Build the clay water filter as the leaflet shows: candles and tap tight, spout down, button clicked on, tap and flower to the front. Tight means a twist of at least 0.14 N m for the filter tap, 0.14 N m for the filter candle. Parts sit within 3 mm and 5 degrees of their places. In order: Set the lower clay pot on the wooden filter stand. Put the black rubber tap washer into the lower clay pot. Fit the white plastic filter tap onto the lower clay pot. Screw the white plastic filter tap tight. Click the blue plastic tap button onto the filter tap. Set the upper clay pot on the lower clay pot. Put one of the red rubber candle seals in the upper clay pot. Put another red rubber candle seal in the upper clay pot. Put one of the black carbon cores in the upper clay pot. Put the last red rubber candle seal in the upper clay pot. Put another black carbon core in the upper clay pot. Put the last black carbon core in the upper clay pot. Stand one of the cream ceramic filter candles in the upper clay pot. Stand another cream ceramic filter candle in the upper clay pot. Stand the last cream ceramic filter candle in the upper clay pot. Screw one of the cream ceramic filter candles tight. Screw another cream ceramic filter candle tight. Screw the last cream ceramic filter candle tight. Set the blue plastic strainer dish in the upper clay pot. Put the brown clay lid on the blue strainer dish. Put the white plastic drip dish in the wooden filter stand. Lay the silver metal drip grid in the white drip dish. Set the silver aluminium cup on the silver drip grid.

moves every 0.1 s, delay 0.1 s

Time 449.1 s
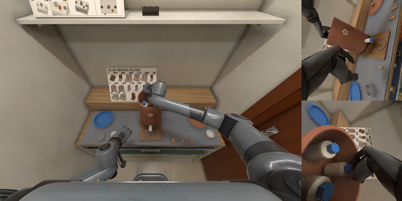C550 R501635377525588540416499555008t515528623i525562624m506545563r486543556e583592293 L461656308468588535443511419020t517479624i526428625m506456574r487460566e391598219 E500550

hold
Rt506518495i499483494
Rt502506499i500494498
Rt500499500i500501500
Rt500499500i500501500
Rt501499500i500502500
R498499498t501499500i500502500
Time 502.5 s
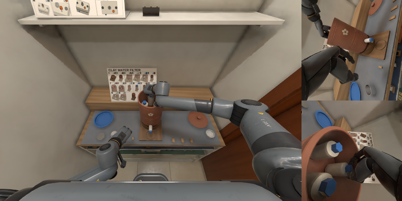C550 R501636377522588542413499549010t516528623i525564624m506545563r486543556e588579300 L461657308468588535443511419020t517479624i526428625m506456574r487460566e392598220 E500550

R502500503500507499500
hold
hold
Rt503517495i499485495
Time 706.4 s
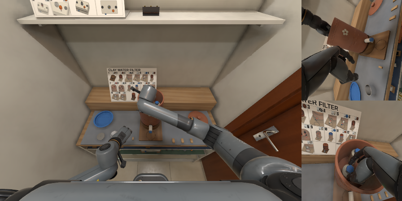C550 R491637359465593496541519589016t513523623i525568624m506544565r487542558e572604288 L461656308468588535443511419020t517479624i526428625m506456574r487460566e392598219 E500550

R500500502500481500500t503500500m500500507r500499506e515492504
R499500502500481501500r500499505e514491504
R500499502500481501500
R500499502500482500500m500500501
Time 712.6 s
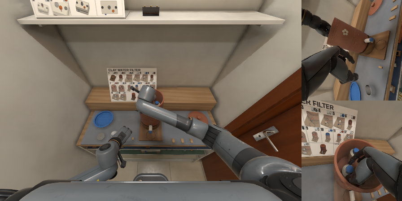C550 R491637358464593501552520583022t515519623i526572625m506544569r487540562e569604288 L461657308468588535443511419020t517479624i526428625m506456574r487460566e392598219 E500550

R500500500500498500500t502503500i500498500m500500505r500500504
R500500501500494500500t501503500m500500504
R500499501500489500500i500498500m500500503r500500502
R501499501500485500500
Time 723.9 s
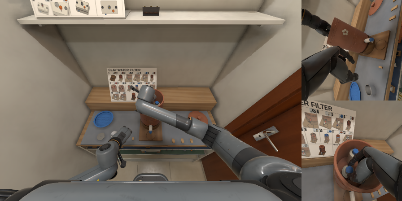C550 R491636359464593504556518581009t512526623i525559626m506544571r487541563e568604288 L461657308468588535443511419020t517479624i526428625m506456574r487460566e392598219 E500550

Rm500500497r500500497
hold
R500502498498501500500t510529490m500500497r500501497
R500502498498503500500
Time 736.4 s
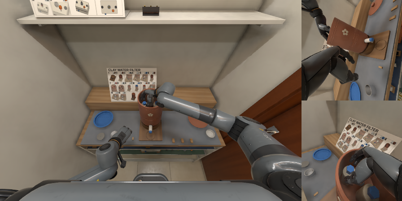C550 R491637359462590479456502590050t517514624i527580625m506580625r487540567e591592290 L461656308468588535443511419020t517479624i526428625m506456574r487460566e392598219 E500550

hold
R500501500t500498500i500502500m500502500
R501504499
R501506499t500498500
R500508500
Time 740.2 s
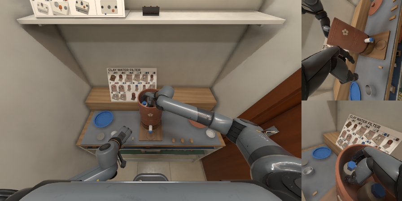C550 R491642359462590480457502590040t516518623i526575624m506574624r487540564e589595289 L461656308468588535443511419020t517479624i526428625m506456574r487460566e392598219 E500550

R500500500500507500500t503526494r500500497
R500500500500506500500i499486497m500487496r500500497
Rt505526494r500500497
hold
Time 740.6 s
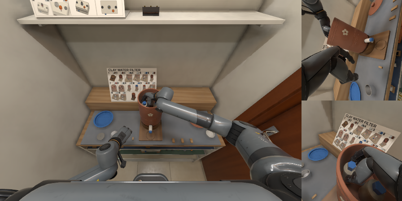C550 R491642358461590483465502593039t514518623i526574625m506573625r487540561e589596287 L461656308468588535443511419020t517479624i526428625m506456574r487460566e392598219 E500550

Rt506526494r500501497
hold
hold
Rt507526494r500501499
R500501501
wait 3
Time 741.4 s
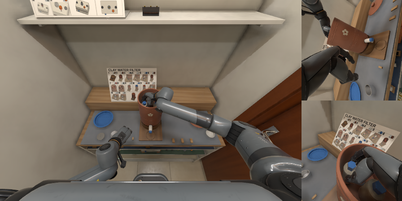C550 R491642359461590483464502593038t516518623i526574625m506573624r486543557e589596287 L461656308468588535443511419020t517479624i526428625m506456574r487460566e392598219 E500550

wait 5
Rt508527493r500501500
hold
hold
hold
R499501501
R499501501500502500500
R499501500500504500500
R499501500500506500500
R499502501500506501500
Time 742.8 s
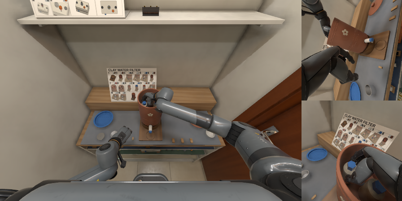C550 R491643359460590484467502594038t516519623i526574625m506573624r486543557e589597287 L461656308468588535443511419020t517479624i526428625m506456574r487460566e392598219 E500550

R499502501500505501500
hold
hold
hold
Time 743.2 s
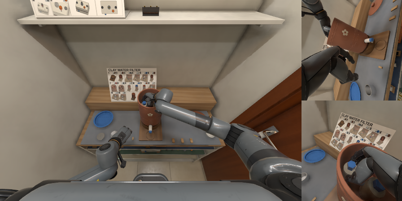C550 R491643359459590485471502596038t516519623i526574625m506573624r486543557e588598286 L461656308468588535443511419020t517479624i526428625m506456574r487460566e391598219 E500550

hold
Rt509526494
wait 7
Rt508522495i499488497m500490497
Rt503509499i499495499m500496499
Rt500499500i500501500m500501500
R499501500500501500500t500499500i500501500
Rt500499500i500502500m500502500
Rt500499500i500502500m500503500
R499500500t500496500i500504500m500505500
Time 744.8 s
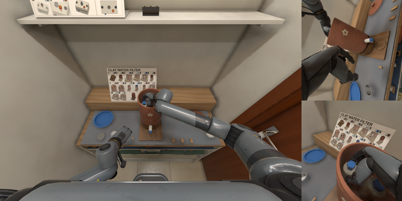C550 R491643359459590486471502596043t515516623i526577625m506574624r486543557e588599285 L461656308468588535443511419020t517479624i526428625m506456574r487460566e392598219 E500550

Rt501495500i500504500m500506500r500499504
Rr500497506
Rt501499500r500498507
Rr500499505
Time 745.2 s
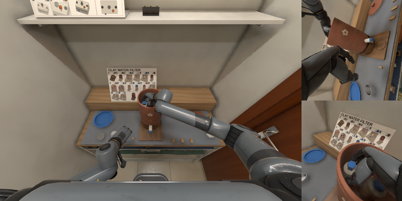C550 R491643359459590486472502596052t516511623i527581625m506580624r487541561e588599285 L461656308468588535443511419020t517479624i526428625m506456574r487460566e392598219 E500550

Rr500500504
hold
hold
Rr500500501
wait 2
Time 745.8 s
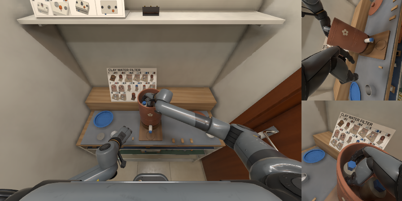C550 R491643359459590486472502596052t516512623i527581625m506581624r487540567e588599285 L461656308468588535443511419020t517479624i526428625m506456574r487460566e392598219 E500550

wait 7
R500498500
R500496499
R500492499
R500489500
R500485501500499499500
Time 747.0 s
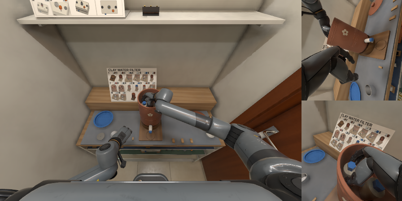C550 R491640358459590486472502596052t516512623i527581625m506581624r487540567e589598286 L461656308468588535443511419020t517479624i526428625m506456574r487460566e392598219 E500550

R501483501500498499500
R501483501501495498500
R502485503502492497500
R502486504503489496500
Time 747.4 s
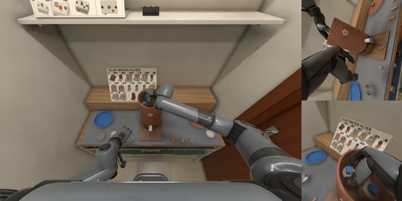C550 R491633359462591485466502594052t516512623i527581625m506581624r487540567e590593289 L461656308468588535443511419020t517479624i526428625m506456574r487460566e392598219 E500550

R502487505504486494500
R503488505504484493500
R504488505504483493500
R504490505505484493500
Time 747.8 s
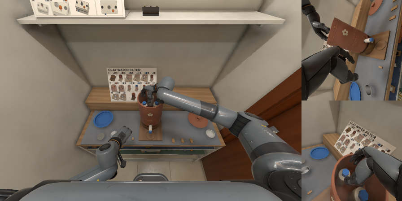C550 R493628361474595483447500585052t516512623i527581625m506581624r487540567e591585295 L461656308468588535443511419020t517479624i526428625m506456574r487460566e392598219 E500550

R504492506506484494500
R503494505507484494500e500483509
R503495504508484494500
R504497504509484495500
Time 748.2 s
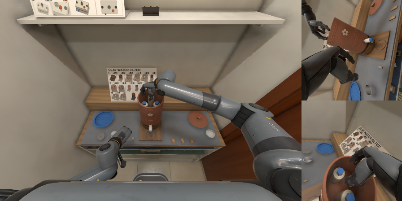C550 R495625364487599489427499569052t516512623i527581625m506581624r487540567e591578298 L461656308468588535443511419020t517479624i526428625m506456574r487460566e392598219 E500550

R504499505509485495500
R503499505509485495500
R503499504509485495500
R504499504509485495500
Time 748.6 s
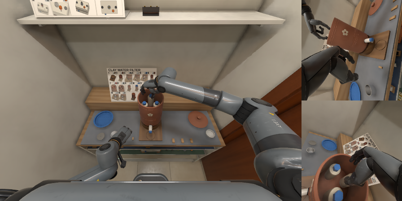C550 R497625366496600501413496549052t516512623i527581625m506581624r487540567e591574300 L461656308468588535443511419020t517479624i526428625m506456574r487460566e392598219 E500550

R504499504510485494500
R504499504510485495500
R504500504509485495500
R504502504510485496500
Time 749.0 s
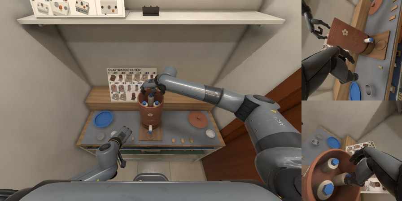C550 R499624369502599516404498527052t516512623i527581625m506581624r487540567e592572301 L461656308468588535443511419020t517479624i526428625m506456574r487460566e392598219 E500550

R504502504511485498500
R504503505511486499500
R504504505511486500500
R504506505512486502500
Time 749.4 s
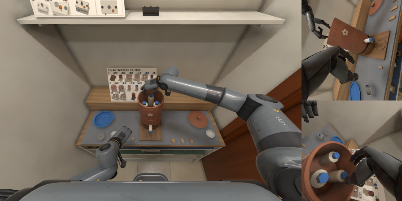C550 R500625372500595532400498504052t516512623i527581625m506581624r487540567e593572300 L461656308468588535443511419020t517479624i526428625m506456574r487460566e392598219 E500550

R504507505513487503500
R503507505512488503500
R502508504510489503500
R502510503508491502500
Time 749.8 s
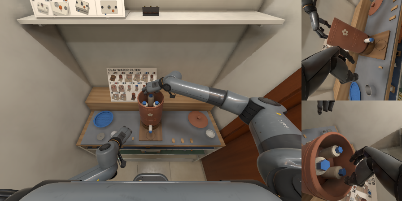C550 R501628375488587548401495484052t517512623i527581625m506581624r487540567e595574297 L461656308468588535443511419020t517479624i526428625m506456574r487460566e392598219 E500550

R501512503507493502500
R501512502504496501500
R501512501502498500500e498503500
R501512501e498502501
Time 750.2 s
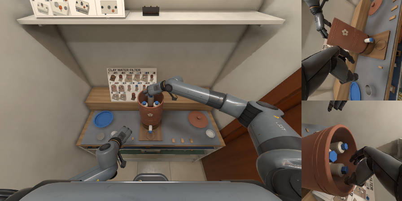C550 R502633376481582553403494475052t517512623i527581625m506581624r487540567e595577296 L461656308468588535443511419020t517479624i526428625m506456574r487460566e392598219 E500550

R500510501
R500507500
R500504500
hold
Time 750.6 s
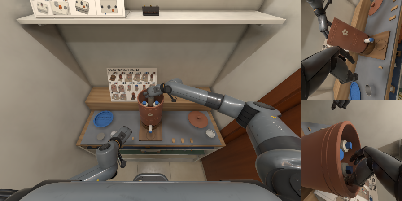C550 R502637376481582554403495474052t517512623i527581625m506581624r487540567e594578297 L461656308468588535443511419020t517479624i526428625m506456574r487460566e392598219 E500550

hold
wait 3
R500499500
hold
hold
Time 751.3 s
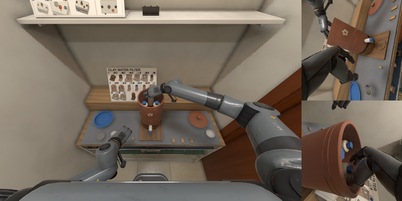C550 R502637376481582554403495474052t517512623i527581625m506581624r487540567e594578297 L461656308468588535443511419020t517479624i526428625m506456574r487460566e392598219 E500550

hold
R500502500500501500500
R499505501500502500500
R499508501
R500509501
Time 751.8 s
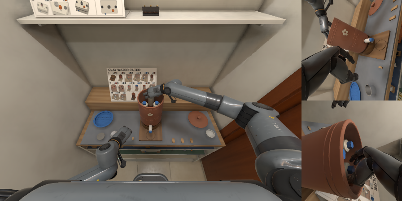C550 R502639377482582554403495476052t517512623i527581625m506581624r487540567e593579297 L461656308468588535443511419020t517479624i526428625m506456574r487460566e392598219 E500550

R500510500
R500509500
R500506499
R500504499
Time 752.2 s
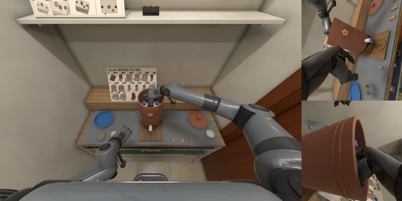C550 R502643377482582554403495476052t517512623i527581625m506581624r487540567e592581296 L461656308468588535443511419020t517479624i526428625m506456574r487460566e392598219 E500550

hold
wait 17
Rt500504500i500496500m500497500
Rt500505500i500495500m500495500
Rt500505500
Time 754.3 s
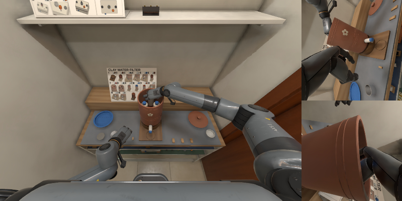C550 R502643376482582554403495476047t517515623i526578625m506578624r487540567e592581296 L461656308468588535443511419020t517479624i526428625m506456574r487460566e392598219 E500550

Rt500505500i500495500m500496500
Rt500499500i500495500m500496500
Ri500495500m500496500
Rt501506500i500497500m500498500
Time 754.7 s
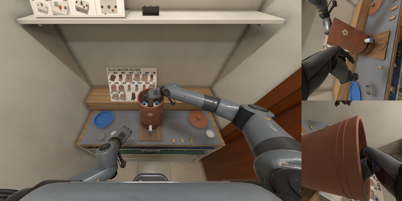C550 R502643376482582554403495476043t516514623i526574625m506574624r487540567e592581296 L461656308468588535443511419020t517479624i526428625m506456574r487460566e392598219 E500550

Rt502518498i500494499m500495499r500500497
R501500501500501500500t502528494i499490497m500491497
R500501500500504500500t502527494i499489497m500490497r500500497
R499501500500507500500t502527493i499485497m500487496r500500497
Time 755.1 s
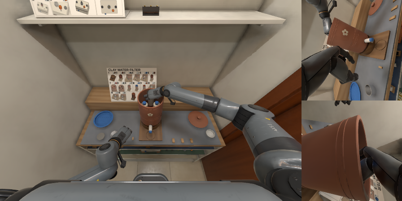C550 R502643377484582555402495479039t516518623i526574624m506574624r487540564e592581296 L461656308468588535443511419020t517479624i526428625m506456574r487460566e391598219 E500550

R499500500500508500500r500500497
R499500500500507500500t504527493i499486497r500500497e501502498
R499500500500504500500t506527493r500500497e500500499
Re500500499
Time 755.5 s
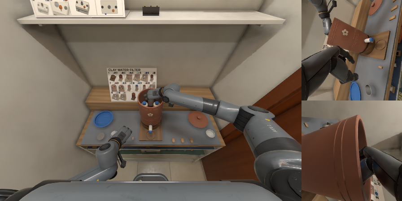C550 R502644376488582555401495487039t513517623i526572624m506573624r487540560e593582295 L461656308468588535443511419020t517479624i526428625m506456574r487460566e392598219 E500550

Rt507528493i499488498m500488497r500501497
hold
hold
Rt508528493r500501499
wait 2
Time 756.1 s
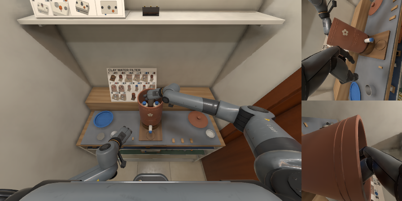C550 R501644376488582556401495487039t514517623i526572624m506573624r487542557e593582295 L461657308468588535443511419020t517479624i526428625m506456574r487460566e392598219 E500550

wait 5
Rt509529493m500489497r500501499
R500500501500502500500
R500500501500503500500
R500500500500504500500
R500501500500504500500
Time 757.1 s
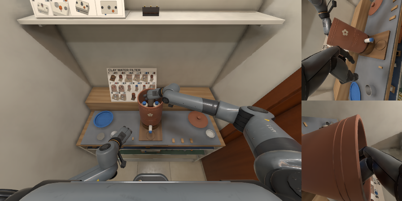C550 R501644376489582556401495489039t515517624i526572625m506573624r486543556e593583295 L461657308468588535443511419020t517479624i526428625m506456574r487460566e392598219 E500550

R500501500500504500500
hold
hold
hold
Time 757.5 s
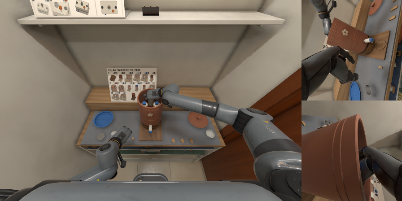C550 R501644376490582556401494491039t515517624i526572625m506573624r486543556e593584294 L461657308468588535443511419020t517479624i526428625m506456574r487460566e392598219 E500550

Rt510529493
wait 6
Rt511529492
hold
Rt510525495i499489498m500491498
Rt504510499i499495499m500496499
Rt500499500i500501500m500501500
Rt500499500
Rt500499500i500502500m500502500
Rt501499500i500502500m500502500
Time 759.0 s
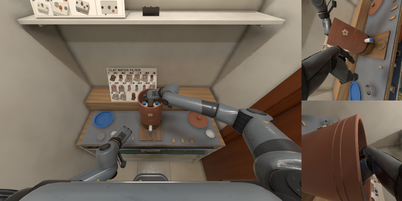C550 R502644376491582556400495492043t514514624i526574625m506575624r486543556e593584294 L461657308468588535443511419020t517479624i526428625m506456574r487460566e392598219 E500550

Rt501496500i500505500m500504500r500500501
Rt502495500i501506500m500507500r500499505
Rt502498500m500505500r500497506
Rr500498507
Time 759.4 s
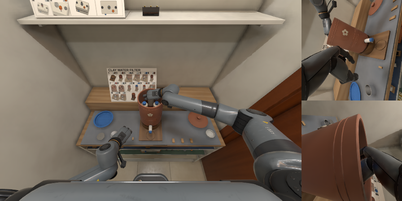C550 R502644376491582556400495492053t516511624i527580625m506581624r487542560e593584294 L461657308468588535443511419020t517479624i526428625m506456574r487460566e392598219 E500550

Rt501502500r500499506
hold
hold
Rr500500501
hold
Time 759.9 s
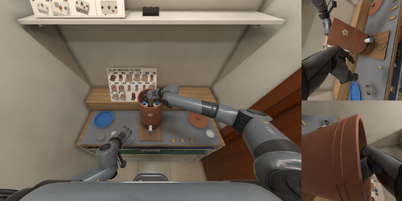C550 R502644376491582556400495492052t517512624i527580625m506581624r487541566e593584294 L461657308468588535443511419020t517479624i526428625m506456574r487460566e392598219 E500550

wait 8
R500498500 L500499501t500499500i500503500
R500496500 L500497502499500499500t500495499i499507498
R500492500 L499494504t500498500i500502500
R500489499 L498492506499500500500
R500485499 L498489508498499500500
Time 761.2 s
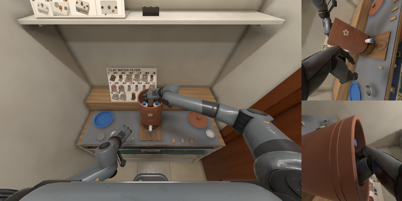C550 R502642376491582556400495493052t517512624i527580625m506581624r487541566e594583294 L461655309468589534443511419015t517476623i525432625m506456574r487460566e391597221 E500550

R500482499 L498487510497499499500i500499500
R500481499 L498485512497499498500
R500481499 L498483513497498498500
R500482499 L498482515497498498500
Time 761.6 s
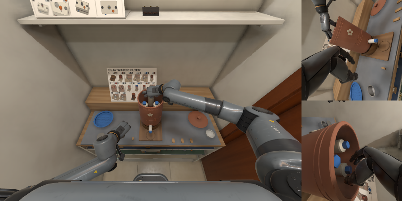C550 R502634376491582556400495493052t517512624i527580625m506581624r487541566e596580294 L460649314470590530444509417017t517477624i526431625m506456574r487460566e389597226 E500550

R501483500 L499480516496499497500
R502483500 L499479517496499497500
R503483499 L500478518496498497500
R506484499499502500500 L501478519495497496500
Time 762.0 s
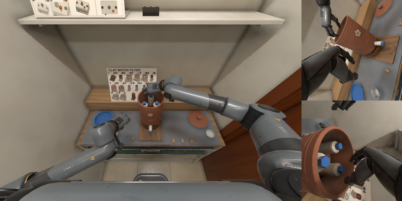C550 R502626376491582556400495492052t517512624i527580625m506581624r487541566e598577295 L459640321473593524447506416017t517477624i526431625m506456574r487460566e388595235 E500550

R511486499498505500500 L502478519495496495500
R515487497496507500500 L505479518495494495500
R521489496494510499500 L507479518495493495500
R527490496493512499500 L509480518496492495500
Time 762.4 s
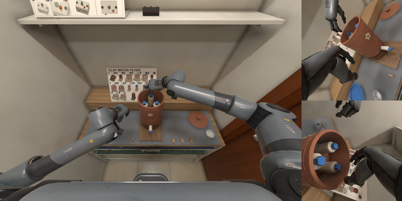C550 R508620375496585553400495501052t517512624i527581625m506581624r487541566e602574292 L461631329479597515453503412017t517477624i526431625m506456574r487460566e390597246 E500550

R530492497493514500500 L511481517496491495500
R532492497492516500500 L512481516495490495500
R534493496491516499500 L513482516495489495500
R534494495492516499500 L514484516495489494500
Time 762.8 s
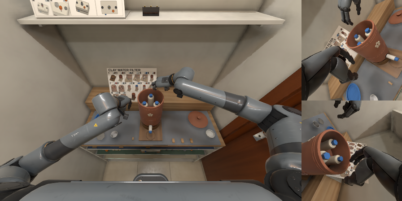C550 R522616373508590542403497524052t517512624i527581625m506581624r487541566e609572287 L466622336485599505467500406017t517477624i526431625m506456574r487460566e397601258 E500550

R535497495493516500500 L514487515496489494500
R536500495493516501500 L517490514497488494500
R538501494494516502500 L520493513497487494500
R540503494495517503500e516491480 L523496512497486494500
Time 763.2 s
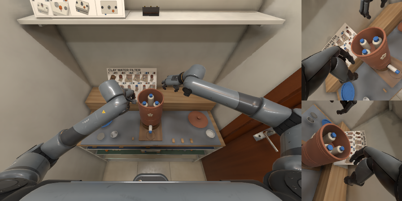C550 R538615370516594529412500547052t517512624i527581625m506581624r487541566e616569280 L474617343495600497484496401017t517477624i526431625m506456574r487460566e407604269 E500550

R541505494496517503500e516490479 L524498511498485494500
R541506493496517503500 L525500510498485494500e524504517
R540506493496517503500 L524501510498485494500
R540506494496517503500 L523501510498485494500
